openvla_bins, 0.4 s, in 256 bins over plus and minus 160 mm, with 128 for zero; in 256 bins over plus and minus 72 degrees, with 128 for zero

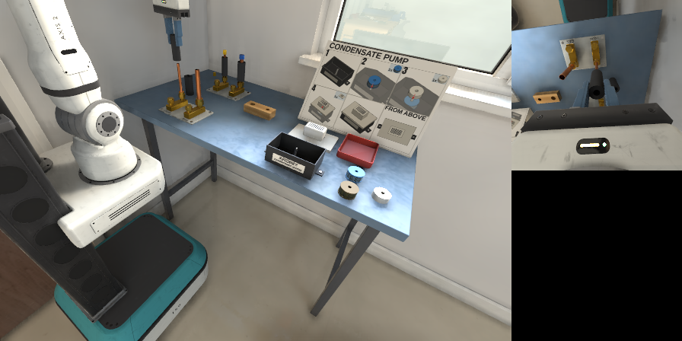R -269 -433 767, -9 76 64, -83 -41 37, 25. Camera 1222, 9 -76 -64

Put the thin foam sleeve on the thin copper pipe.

128 131 131 128 128 128 53
